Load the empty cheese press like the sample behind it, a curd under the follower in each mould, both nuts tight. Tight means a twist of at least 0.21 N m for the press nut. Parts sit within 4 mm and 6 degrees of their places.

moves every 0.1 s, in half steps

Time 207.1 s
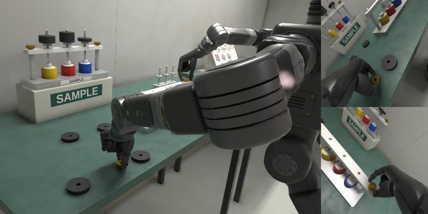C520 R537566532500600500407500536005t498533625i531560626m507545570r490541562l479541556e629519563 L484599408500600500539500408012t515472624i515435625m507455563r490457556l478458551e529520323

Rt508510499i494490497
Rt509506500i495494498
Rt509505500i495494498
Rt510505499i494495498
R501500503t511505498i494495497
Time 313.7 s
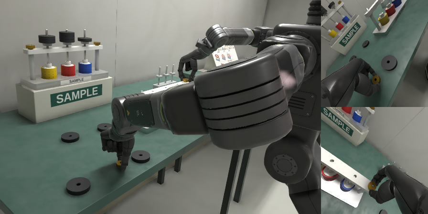C520 R538567532499600500421499561018t513530624i520564626m505560624r490543556l478542551e624518562 L484599408500600500539500408012t513472624i515435625m507455563r490457556l478458551e529521323

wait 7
Lt502487497
hold
hold
R498498496500506500500
R498498496500512500500i500473488m500489495
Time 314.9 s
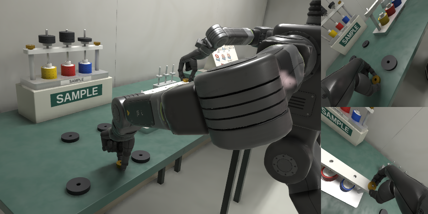C520 R538566532499600500422499563017t513530624i520564626m505560624r490543556l478542551e623518562 L484599408500600500539500408012t514472625i515435625m507455563r490457556l478458551e529521323

R498498496500514500500
R498498496500514500500
R498498496500514500500i494475489
R498498496500514500500
R498498499500514500500t511539480i490479490m501486494
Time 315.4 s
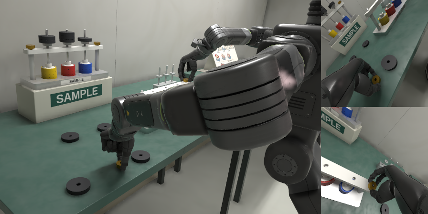C520 R538567532499600501430499572013t511531623i532558624m505562624r490543556l478542551e620518561 L484599408500600500539500408012t514472625i515435625m507455563r490457556l478458551e529521323

R497498501499512502500
R499498502500508500500t514538480i490479490m500484493
Ri498473488
Rm500488494
Rm501493497
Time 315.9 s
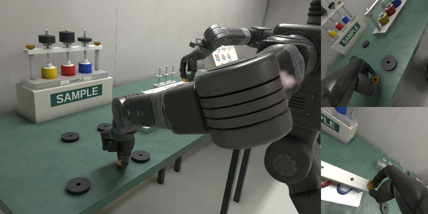C520 R539567532499600501435499576014t514531624i517564625m505555622r490543556l478542551e618518560 L484599408500600500539500408012t514472625i515435625m507455563r490457556l478458551e529521324

hold
Lt503487497
hold
Rt509539480i502471488m501495498
R498500499500500500500
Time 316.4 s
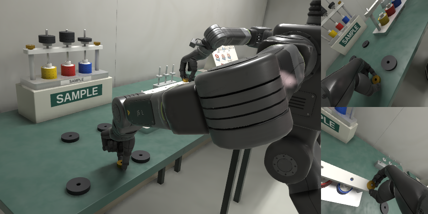C520 R539567533500600501435499576014t514532623i521565626m506555623r490543556l478542551e618518560 L485599408500600500539500408012t515472625i515435625m507455563r490457556l478458551e529521324

hold
Ri497471487m500498499
hold
Rt507532485i496475490m500501500
Rt503514496i498489497m500501500
Rt500499500i501500500m500499500 Lt500487496
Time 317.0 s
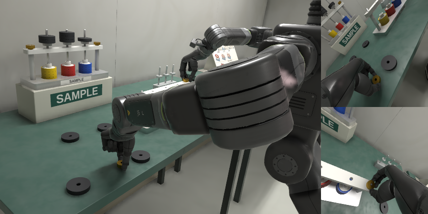C520 R539567533500600501436499577012t513533623i521565626m506554622r490543556l478542551e619518560 L485599408500600500539500408012t516472625i515435625m507455563r490457556l478458551e529521323

Rt501499500i502501500m500501500
Rt501499500i501502500m500502500
Rt501499500i500502500m500503501
Rt501497500i500504500m501507501
Rt502491500i500508499m501517502r500500503l501498503
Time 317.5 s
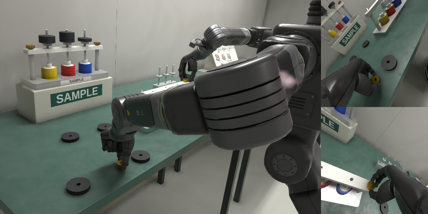C520 R539567533500600501436499576018t513529624i523568626m506556622r490543556l478542551e618518560 L484599408500600500539500408012t515472624i515435625m507455563r490457556l478458551e529521323

Rt503485500i500511499m501525502r500498506l500498505
Rt502488501i500507500m501522502r500496505l500499504
Rt500495500i500502500m500508501r500498505l500500502
Rm500499501r500501503l500500502
Rm499496500r500501503
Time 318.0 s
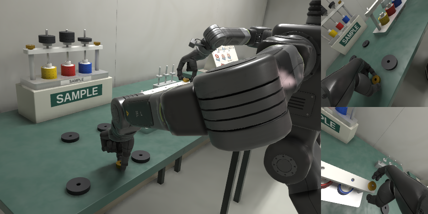C520 R538567532500600501435499576048t515516624i523577625m507580625r490541563l478540556e618518560 L484599408500600500539500408012t515472624i515435625m507455563r490457556l478458551e529521323

Rt500501500r500500502
Rm500499500l501500502
Rr500499501
hold
Rr500500501l500500501
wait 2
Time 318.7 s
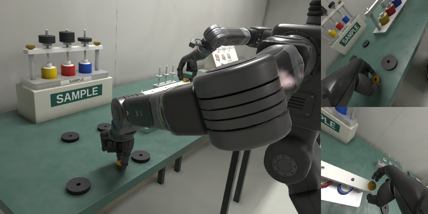C520 R538567532500600501435499576046t515516624i523577625m507578625r490540566l479539559e618518560 L484599408500600500539500408012t515472624i515435625m507455563r490457556l478458551e529521323

L502490501
L502480501
L500464500
L501448498
L502428501
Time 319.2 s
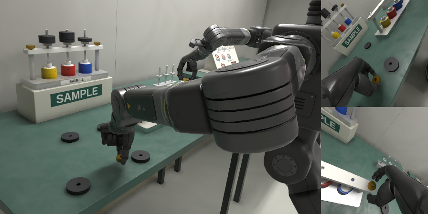C520 R538567532500600501435499576046t515516624i523577625m507578625r490540566l479539559e618518560 L484592408500600500539500408012t515472624i515435625m507455563r490457556l478458551e531521322

L502414501
L501404503
L500400504e507508497
L501400510e496508502
R501498503 L503402514e486504507
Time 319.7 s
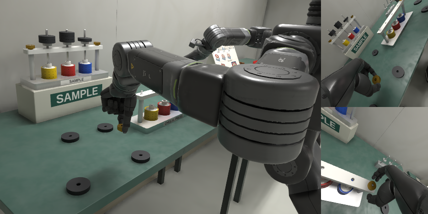C520 R538567532500600501435499576046t515516624i523577625m507578625r490540566l479539559e618518560 L484568408500600500539500408012t514472624i515435625m507455563r490457556l478458551e534522320

L508418536500494500500
L509436563498486499500
L510458585498482499500
L509478596500480500500
L513494601500478500500
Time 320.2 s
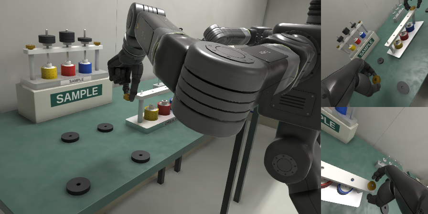C520 R538567532500600501435499576046t515516624i523577625m507578625r490540566l479539559e618518560 L486554422500600500548500412012t514472624i515435625m507455563r490457556l478458551e520518330

L513500601500478500500
L514500600502478501500
L515498598502478501500
L517496599500480500500
L515496598500480500500e444474609
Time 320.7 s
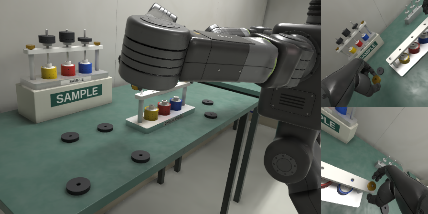C520 R538567532500600501435499576046t515516624i523577625m507578625r490540566l479539559e618518560 L489554451501600500565499424012t514472624i515435625m507455563r490457556l478458551e500512354

L512498591502482501500
L512500584502484501500
L512506570500484500500
L511514557500484500500
L507522538502490501500
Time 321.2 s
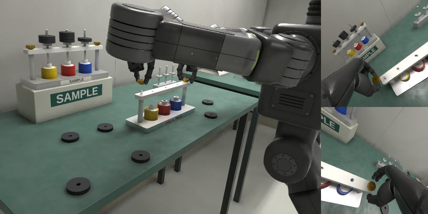C520 R538567533500600501435499576046t515516624i523577625m507578625r490540566l479539559e618518560 L492556471501600500576499436012t514472624i515435625m507455563r490457556l478458551e491509378

L503526521502496501500
L503524507
L502518501
L501508498
hold
